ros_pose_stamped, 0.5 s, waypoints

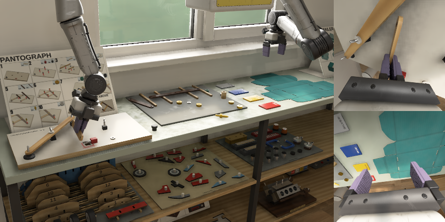R 165 -447 189, 0 0 -100, 0 -100 0, 94. L 10 615 58, 3 38 -93, -8 -92 -38, 5. Base. Camera -1130 929 600, 80 -47 -38, -50 -87 2
right_pose: {position: {x: 0.1648, y: -0.4467, z: 0.1893}, orientation: {x: -1.000, y: -0.001, z: 0.001, w: 0.001}}
right_gripper: {position: 0.0940}
left_pose: {position: {x: 0.0104, y: 0.6146, z: 0.0581}, orientation: {x: -0.980, y: 0.045, z: -0.008, w: 0.193}}
left_gripper: {position: 0.0051}
base: {forward: 0.0000, left: 0.0000, turn_left: 0.000}

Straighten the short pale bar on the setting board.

left_pose: {position: {x: 0.0206, y: 0.6116, z: 0.0588}, orientation: {x: -0.946, y: 0.217, z: -0.057, w: 0.233}}
left_gripper: {position: 0.0002}
base: {forward: 0.0000, left: -0.0002, turn_left: 0.000}
